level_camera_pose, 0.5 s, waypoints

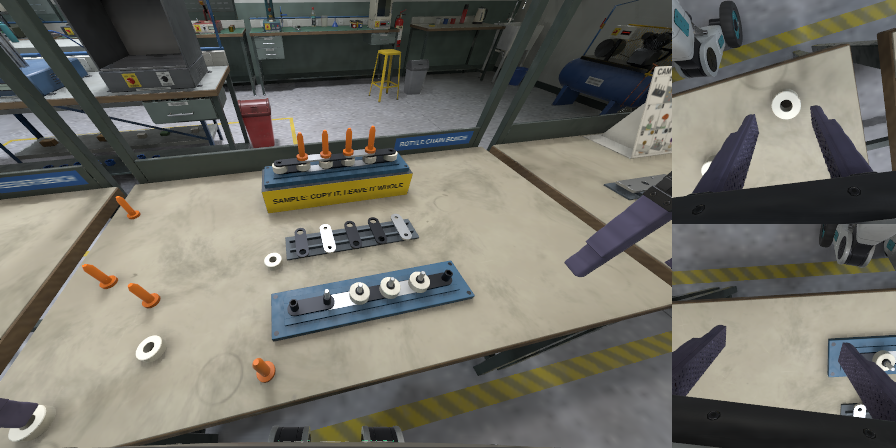R 390 249 164, 0 100 0, -100 0 0, 128. L -441 376 19, 0 100 1, -100 0 -7, 60. Base. Camera 448, 0 72 69, 100 0 0
R597562291500600500400500500128 L390594255500600501400500493060 B500500500

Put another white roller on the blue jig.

L388608254500600500400500493060
